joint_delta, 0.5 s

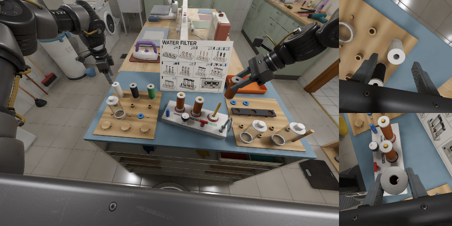R joints 109 51 -97 105 -59 27 -105, 537 -224 1130, 10 57 -82, 98 -18 -1, 42. L joints 110 25 -134 59 -68 34 -126, 654 377 1033, 0 0 -100, 94 35 0, 66. Torso joints 772. Camera 124 6 1459, 59 5 -80, 9 -100 0

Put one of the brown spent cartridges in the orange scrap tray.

R510537483446498431584490 L499501501501501499501500 T501
